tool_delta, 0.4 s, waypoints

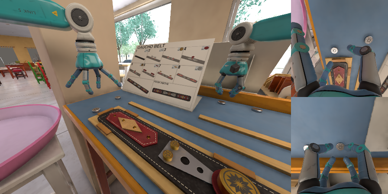R 347 142 394, 0 100 -1, -8 0 100, 39, tips 0 -29 122, 23 0 121, 0 24 121, -23 0 121. L -197 114 362, 0 100 0, -6 0 100, 54, tips 0 34 123, 97 0 108, 0 -34 123, -96 0 108. Base. Camera 1059, 0 38 92, 100 0 0

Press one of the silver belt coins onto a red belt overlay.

R498504506499500500510t500497501i508500502m500508502r492500502 L500500500500500500501t500501500i500500500m500500500r500500500 B500500500
